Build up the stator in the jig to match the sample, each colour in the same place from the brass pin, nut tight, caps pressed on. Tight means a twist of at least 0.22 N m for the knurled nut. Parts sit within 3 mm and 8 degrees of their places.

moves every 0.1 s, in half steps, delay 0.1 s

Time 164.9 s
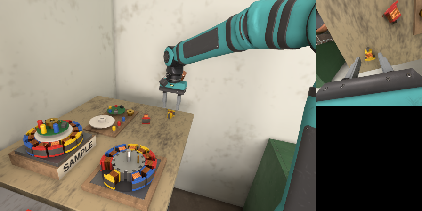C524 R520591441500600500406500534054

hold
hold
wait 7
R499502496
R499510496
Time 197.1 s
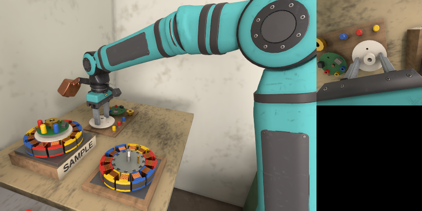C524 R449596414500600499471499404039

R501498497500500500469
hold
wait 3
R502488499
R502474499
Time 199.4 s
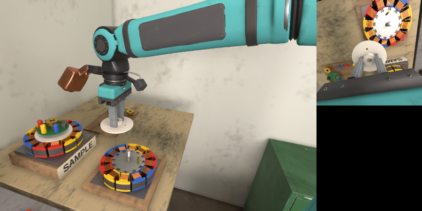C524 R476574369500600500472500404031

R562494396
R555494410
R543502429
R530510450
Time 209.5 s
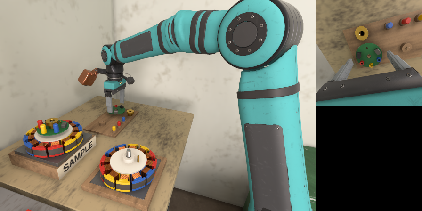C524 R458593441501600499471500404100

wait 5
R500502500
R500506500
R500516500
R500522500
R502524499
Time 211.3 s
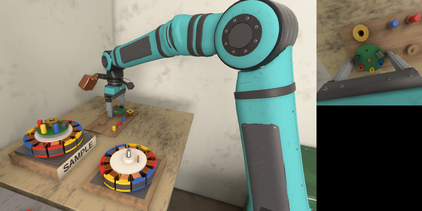C524 R458599442500600499471500404084

R502498499500500500460
R501498497500500500490
R501498497500500500490
R501496497500500500490
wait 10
R501486497
R501472497
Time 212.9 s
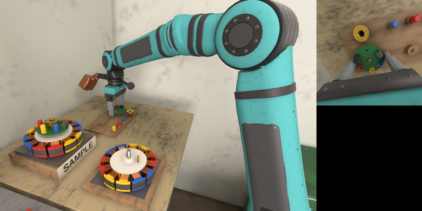C524 R458599442500600499471499404083

R501450497
R502432493
R507418474
R514416449
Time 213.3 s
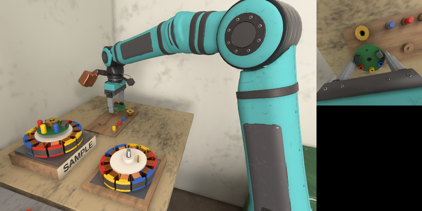C524 R458592441500600499471499404083

R524432420
R532450397
R537468382
R540474377
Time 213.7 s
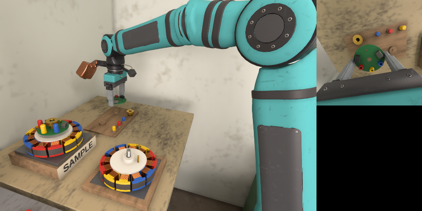C524 R462581427500600500471500404083

R542476376
R542478376
R542478376
R542480376
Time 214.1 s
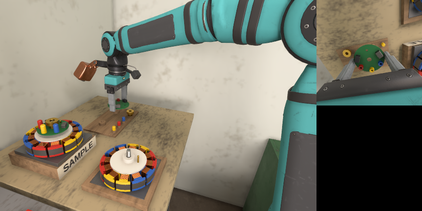C524 R468579410500600500471500404083

R542478376
R542478378
R542478378
R542478378
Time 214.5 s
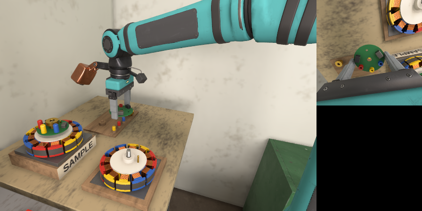C524 R474576391500600500471500404083

R540482379
R540486379
R540496377
R538504378
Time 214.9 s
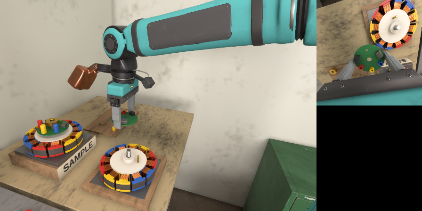C524 R481573370500600500471500404083

R535510387
R530512402
R524518424
R515522445
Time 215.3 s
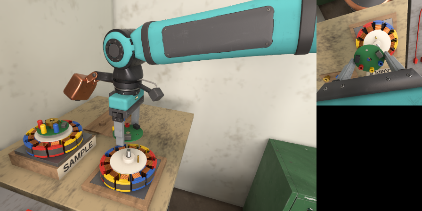C524 R486575355500600500471500404083

R508524465
R502522482
R499518492
R499512496
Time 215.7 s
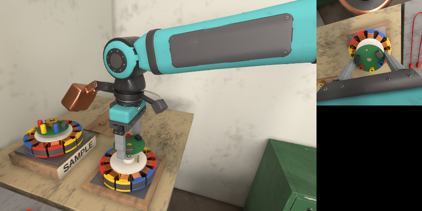C524 R487579350500600499471500404083

hold
hold
hold
hold
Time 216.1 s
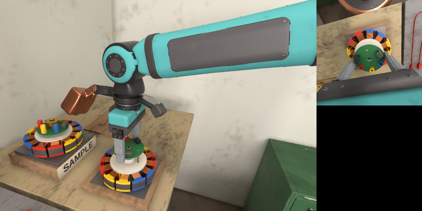C524 R486580350500600499471499404083

hold
hold
hold
R502500499
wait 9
R501500502
R501502502
R501504502
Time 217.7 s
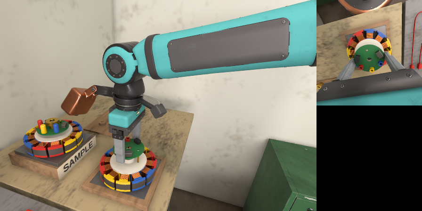C524 R486581350500600499471499404083

R502506499
R502508499
R502510499
R502510499
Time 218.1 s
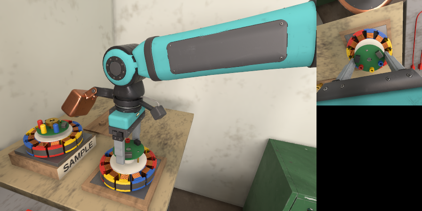C524 R486582350500600499471499404083

R502510499
R501510497
R501510497
R502510499
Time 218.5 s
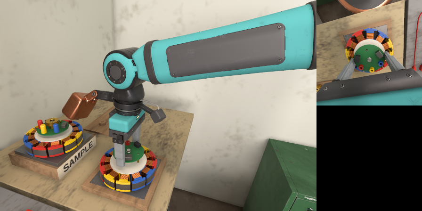C524 R486584350500600499471499404083

R502510499
R502508499
R502508499
R502506499
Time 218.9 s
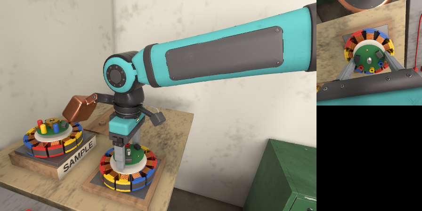C524 R486586350500600499471499404083

R502504499
R502502499
hold
R502500499
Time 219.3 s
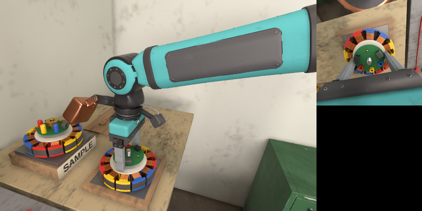C524 R486587350500600499471499404083

hold
hold
R502500499
hold
R502500499
hold
R502500499
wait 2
R502502499500500500514
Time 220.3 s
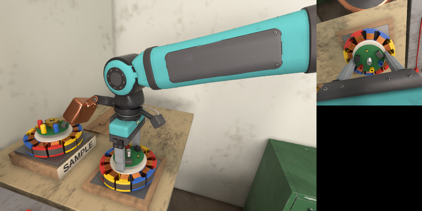C524 R486587350500600499471499404086

R502502499500500500510
hold
hold
hold
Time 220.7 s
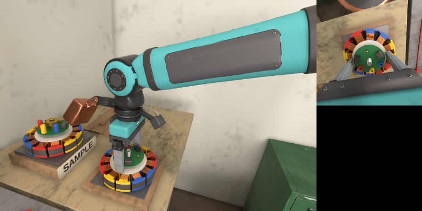C524 R486588350500600499471499404093

hold
R502484499
R502470499
R500448500
R500434506500496500497
R497432525500486500507
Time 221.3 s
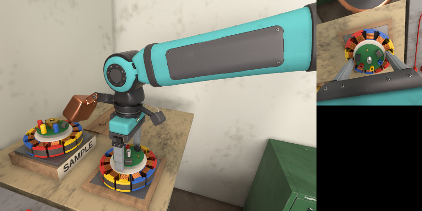C524 R486583350500600499471499404093

R496444545500472500506
R494464562500462500500
R494484573500456500497
R494496578500454500500
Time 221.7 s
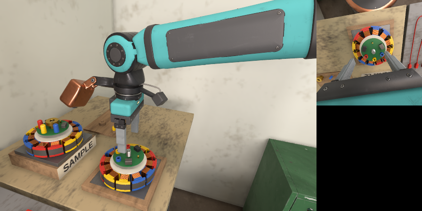C524 R485575357500600499485499401084

R492502578500452500497
R490504579502452499500
R490506579502452499497
R490506579502452499500
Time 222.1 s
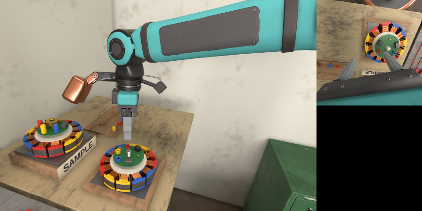C524 R484576371501600499514499401077

R490504579501452502496
R490506579500452500500
R492504578500452500497
R490506579500452500500
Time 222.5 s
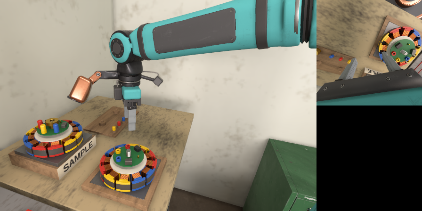C524 R482576382500600499536499407071

R492506578500452500497
R492506578502452499500
R492506578502452499497
R492506578502454499500
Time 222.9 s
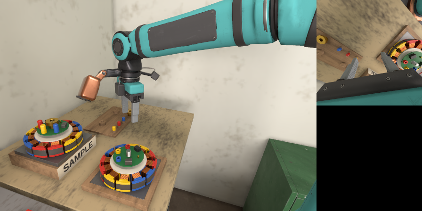C524 R480578396501600499562499422064

R490504579500454500497
R490506579500454500500
R490504577500452500496
R490506577500452500500
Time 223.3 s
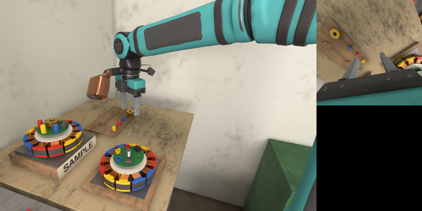C524 R478579408501600499580499440057

R492504578501452502497
R492506578502452499500
R493506580502452499497
R490508579502452499500
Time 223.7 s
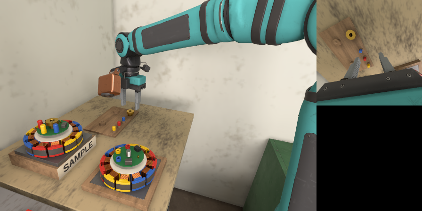C524 R477580419501600499592499460052

R490510577500454500500
R491522570500458500500
R492534561500464500497
R495544547502472499500
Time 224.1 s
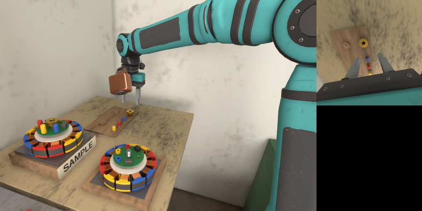C524 R475582431501600499599499484049

R495544532503482501500
R498538518502488499500
R500528511
R500520506500496500500
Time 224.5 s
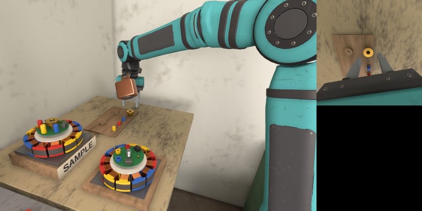C524 R474590437501600500600499495048

R500512504
R501506502500498500500
hold
hold
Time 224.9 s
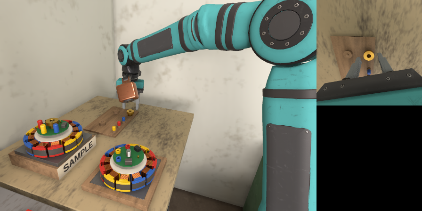C524 R474592437501600500600499496048

hold
hold
hold
hold
R499496496
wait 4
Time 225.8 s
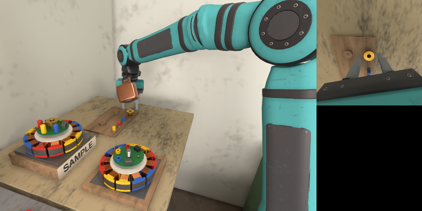C524 R474592437501600500600499496048

R501498497
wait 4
R501502497
R499506498
R499516498
R499522498
R501522497
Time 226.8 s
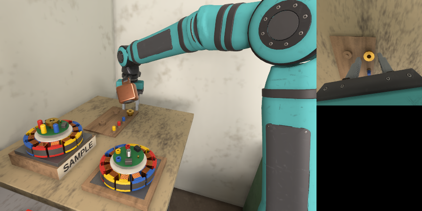C524 R474594437501600500600499496048

R501518497
R501512497
R499508498
hold
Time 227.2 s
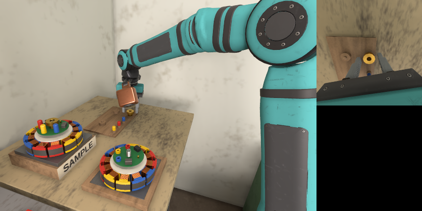C524 R474597437501600500600499496048

hold
R501498497
R501498497501500502460
R501498497501500502460
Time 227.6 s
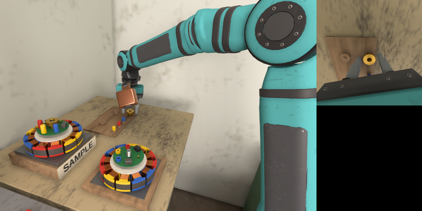C524 R474597437501600500600499496048

R501498497500500500460
R501498497500500500468
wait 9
R501486497
R501472497
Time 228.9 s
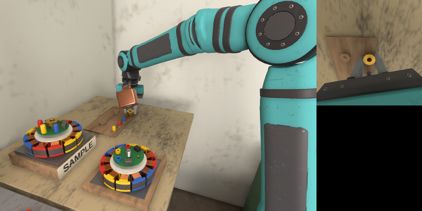C524 R474597437501600500600499496032

R501448497
R501430491500498500500
R505422468500490500500
R510424438500482500500
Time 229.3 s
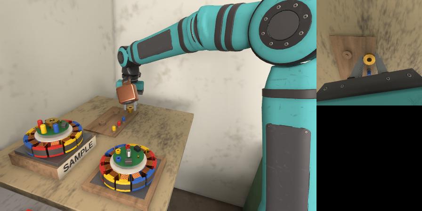C524 R474589436500600500600500498032

R513436409500472500500
R515450386500466500500
R516464376500464500500
R514470372500462500500
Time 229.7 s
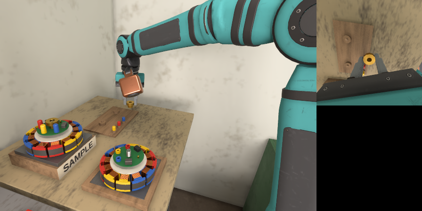C524 R476580421500600500599500514032

R516472371500462500500
R518470370500460500500
R518470372500462500500
R518470372498462501500
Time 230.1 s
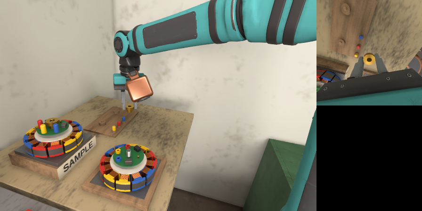C524 R478577403500600501595499532032

R518470372497462499500
R518472372497460499500
R518472372499460498500
R518472372500460500500
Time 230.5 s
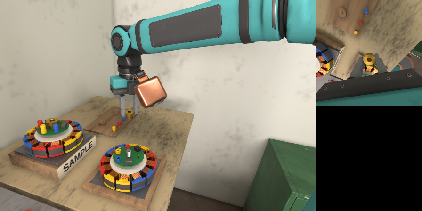C524 R481573383501600501586499551032

R520478372498464501500
R521486373498466501500
R520496382498470501500
R517504396498476501500
